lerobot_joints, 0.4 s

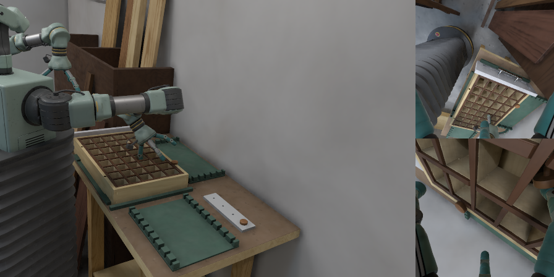R joints 96 37 -117 116 -162 132 167, 471 -321 75, 18 -63 -75, 73 60 -33, 142, tips 0 -95 138, 80 46 140, -82 48 139. L joints 101 43 -75 109 -127 138 44, 445 210 265, 0 -1 -100, 89 45 0, 142, tips 0 109 127, 95 -55 129, -95 -55 129. Torso joints 391. Base. Camera -691 -1046 715, 85 38 -37, 44 -89 11
{"right_j1.pos": 95.9, "right_j2.pos": 37.3, "right_j3.pos": -117.0, "right_j4.pos": 116.5, "right_j5.pos": -162.3, "right_j6.pos": 131.5, "right_j7.pos": 166.7, "right_grip.pos": 100, "right_thumb_x.pos": 0.0, "right_thumb_y.pos": -95.2, "right_thumb_z.pos": 138.0, "right_index_x.pos": 79.5, "right_index_y.pos": 46.5, "right_index_z.pos": 139.6, "right_middle_x.pos": -82.2, "right_middle_y.pos": 47.8, "right_middle_z.pos": 138.5, "left_j1.pos": 100.6, "left_j2.pos": 43.3, "left_j3.pos": -74.9, "left_j4.pos": 109.2, "left_j5.pos": -127.2, "left_j6.pos": 137.8, "left_j7.pos": 43.6, "left_grip.pos": 100, "left_thumb_x.pos": 0.0, "left_thumb_y.pos": 109.2, "left_thumb_z.pos": 127.0, "left_index_x.pos": 94.9, "left_index_y.pos": -54.9, "left_index_z.pos": 129.0, "left_middle_x.pos": -94.9, "left_middle_y.pos": -54.8, "left_middle_z.pos": 129.0, "t1.pos": 390.5, "forward.pos": 0.0, "left.pos": 0.0, "turn_left.pos": 0.0}

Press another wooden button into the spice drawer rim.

{"right_j1.pos": 92.9, "right_j2.pos": 43.3, "right_j3.pos": -110.0, "right_j4.pos": 116.6, "right_j5.pos": -157.7, "right_j6.pos": 125.5, "right_j7.pos": 164.9, "right_grip.pos": 100, "right_thumb_x.pos": 0.0, "right_thumb_y.pos": -95.4, "right_thumb_z.pos": 137.9, "right_index_x.pos": 80.3, "right_index_y.pos": 47.1, "right_index_z.pos": 140.0, "right_middle_x.pos": -81.6, "right_middle_y.pos": 47.7, "right_middle_z.pos": 138.6, "left_j1.pos": 100.6, "left_j2.pos": 43.3, "left_j3.pos": -74.9, "left_j4.pos": 109.3, "left_j5.pos": -127.2, "left_j6.pos": 137.8, "left_j7.pos": 43.7, "left_grip.pos": 100, "left_thumb_x.pos": 0.0, "left_thumb_y.pos": 109.3, "left_thumb_z.pos": 126.9, "left_index_x.pos": 95.7, "left_index_y.pos": -55.5, "left_index_z.pos": 128.0, "left_middle_x.pos": -95.7, "left_middle_y.pos": -55.4, "left_middle_z.pos": 128.0, "t1.pos": 390.5, "forward.pos": 0.0, "left.pos": 0.1, "turn_left.pos": 0.0}
